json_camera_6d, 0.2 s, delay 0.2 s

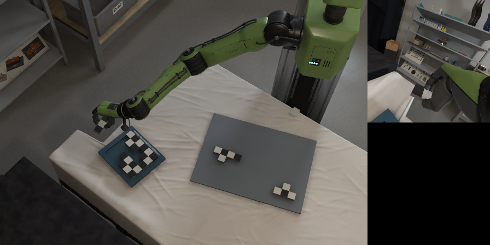R -326 3 1922, -34 52 79, -84 -54 -1, 23, tips 15 27 124, 24 64 126, 6 65 125, -10 43 56. Base. Camera 1753, -1 -52 -86
{"arm": {"position": [-0.326, 0.003, 1.922], "rotation": [-0.421, 0.665, -0.616, -0.842, -0.539, -0.007], "gripper": 0.023, "thumb": [0.015, 0.027, 0.124], "index": [0.024, 0.064, 0.126], "middle": [0.006, 0.065, 0.125], "ring": [-0.010, 0.043, 0.056]}, "base": [0.000, 0.000, 0.000]}

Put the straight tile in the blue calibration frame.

{"arm": {"position": [-0.302, 0.018, 1.933], "rotation": [-0.623, 0.562, -0.544, -0.750, -0.626, 0.212], "gripper": 0.008, "thumb": [0.017, 0.041, 0.121], "index": [0.023, 0.056, 0.123], "middle": [0.006, 0.060, 0.123], "ring": [-0.010, 0.043, 0.056]}, "base": [0.000, 0.000, 0.000]}
